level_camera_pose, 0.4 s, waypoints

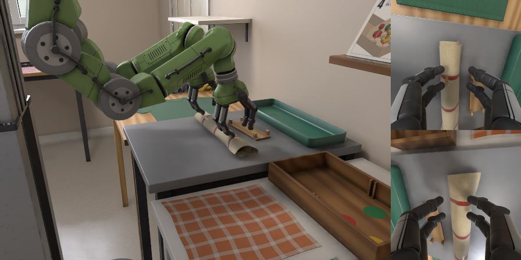R 118 348 919, 22 97 9, -91 24 -34, 44, tips 18 -31 147, 18 30 147, -18 30 147, -18 -30 147. L 37 345 1134, 22 97 8, 91 -24 35, 45, tips 18 31 147, 18 -30 147, -18 -30 147, -18 30 147. Base. Camera 414, -1 36 93, 100 2 0
R529587480522597509409524466044t500500500i500500500m500500500r500500500 L509586533522597508591476535045t500500500i500500500m500500500r500500500 B500500500

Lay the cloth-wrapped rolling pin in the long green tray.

R528595480507600502407507465065t500490500i500511500m500511500r500489500 L508594533507600503593493536066t500510500i500489500m500489500r500511500
